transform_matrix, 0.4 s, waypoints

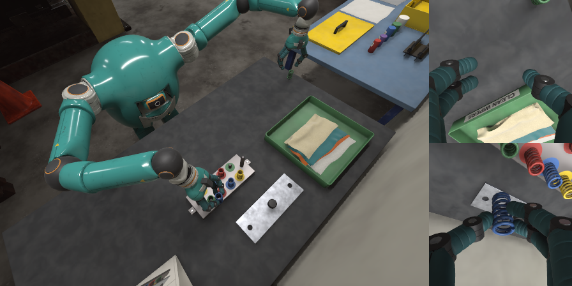R 661 -75 160, 36 28 -89, -62 79 0, 15, tips 0 -16 145, 12 15 146, -12 19 146. L 415 578 167, 0 0 -100, 58 81 0, 50, tips 0 34 145, 12 -33 147, -12 -33 146. Base. Camera 810 -165 777, -42 30 -86, 64 77 -5
right matrix: -0.698 -0.618 0.362 0.661 -0.551 0.786 0.280 -0.075 -0.458 -0.003 -0.889 0.160; gripper: 0.015; thumb: 0.000 -0.016 0.145; index: 0.012 0.015 0.146; middle: -0.012 0.019 0.146
left matrix: -0.814 0.580 0.000 0.415 0.580 0.814 -0.005 0.578 -0.003 -0.004 -1.000 0.167; gripper: 0.050; thumb: 0.000 0.034 0.145; index: 0.012 -0.033 0.147; middle: -0.012 -0.033 0.146
base: 0.000 0.000 0.000

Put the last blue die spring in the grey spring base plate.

right matrix: -0.498 -0.830 0.251 0.581 -0.738 0.558 0.380 -0.040 -0.455 0.004 -0.890 0.144; gripper: 0.001; thumb: 0.000 -0.009 0.142; index: 0.012 0.010 0.145; middle: -0.012 0.013 0.145
left matrix: -0.861 0.508 0.001 0.381 0.508 0.861 0.004 0.675 0.002 0.004 -1.000 0.150
